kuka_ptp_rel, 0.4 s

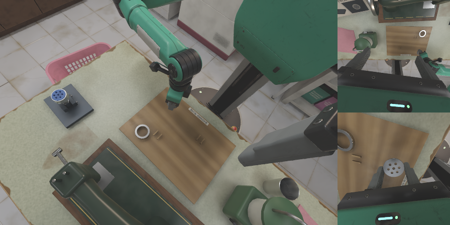R joints 69 33 -79 121 -106 97 -38, 450 -81 96, 1 1 -100, -83 -56 -1, 49. L joints 126 30 -96 75 118 -110 48, 608 188 508, 0 0 -100, 0 -100 0, 110. Torso joints 618. Camera 692 87 637, -33 -24 -91, -78 61 12

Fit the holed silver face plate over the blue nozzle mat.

R: PTP_REL {A1 2.94, A2 5.24, A3 2.65, A4 -8.32, A5 3.10, A6 -0.51, A7 -13.79}
R: GRIP(43.1)
L: PTP_REL {A1 0.01, A2 0.12, A3 0.01, A4 0.09, A5 0.00, A6 0.01, A7 -0.01}
